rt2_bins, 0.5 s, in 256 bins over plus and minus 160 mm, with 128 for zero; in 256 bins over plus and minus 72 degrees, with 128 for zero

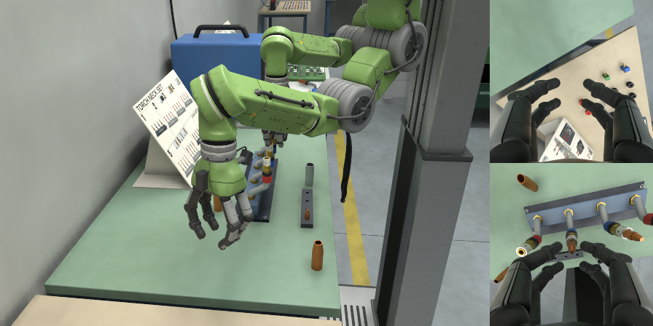R 298 26 186, 0 0 -100, -16 -99 0, 26, tips 18 -21 147, 18 21 146, -18 21 146, -18 -21 147. L 370 486 201, 4 7 -100, -86 50 0, 34, tips 18 25 147, 18 -25 146, -18 -25 146, -18 25 146. Base. Camera 230 1089 652, 13 -88 -45, -99 -13 -3

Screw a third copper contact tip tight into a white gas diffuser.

0 128 120 128 128 128 183 202 128 128 128 128 128 128 128 128 128 128 128 128 128 128 128 128 128 128 186 128 128 128 128 128 128 128 128 128 128 128 128 128 128 128
